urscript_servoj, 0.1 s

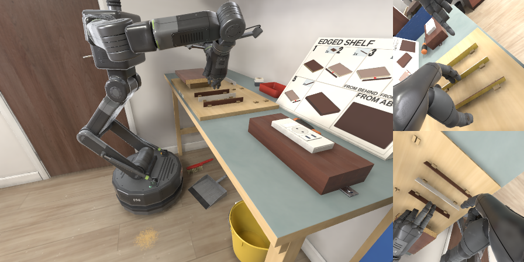R joints 83 54 -72 65 -61 103 -95, 484 -296 1019, -35 91 -24, 8 -23 -97, 72, tips 15 -12 123, 15 106 124, 6 43 75, -10 41 66, -21 39 59. L joints 82 7 -84 78 78 -55 2, 488 -143 925, 0 0 -100, -35 94 0, 74, tips 15 -4 124, 23 -92 126, 6 -94 126, -10 -40 66, -22 -39 60. Torso joints 287. Base. Camera 477 -1009 1147, -8 87 -49, 100 7 -3
servoj([1.4438, 0.9511, -1.2505, 1.1334, -1.0562, 1.7961, -1.6556]) # right
rq_move(64) # right
set_thumb([0.015, -0.012, 0.123]) # right
set_index([0.015, 0.106, 0.124]) # right
set_middle([0.006, 0.043, 0.075]) # right
set_ring([-0.010, 0.041, 0.066]) # right
set_little([-0.021, 0.039, 0.059]) # right
servoj([1.4384, 0.1188, -1.4645, 1.3669, 1.3672, -0.9670, 0.0274]) # left
rq_move(59) # left
set_thumb([0.015, -0.004, 0.124]) # left
set_index([0.023, -0.092, 0.126]) # left
set_middle([0.006, -0.094, 0.126]) # left
set_ring([-0.010, -0.040, 0.066]) # left
set_little([-0.022, -0.039, 0.060]) # left
set_torso([0.287])
set_base([0.000, 0.000, 0.0000])

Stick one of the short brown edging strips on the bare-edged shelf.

set_index([0.015, 0.106, 0.123]) # right
set_ring([-0.010, 0.041, 0.065]) # right
servoj([1.4259, 0.1154, -1.4688, 1.3563, 1.3606, -0.9564, 0.0192]) # left
rq_move(114) # left
set_thumb([0.015, -0.016, 0.124]) # left
set_index([0.023, -0.081, 0.126]) # left
set_middle([0.006, -0.082, 0.126]) # left
set_little([-0.021, -0.039, 0.059]) # left
set_base([0.000, 0.000, -0.0002])
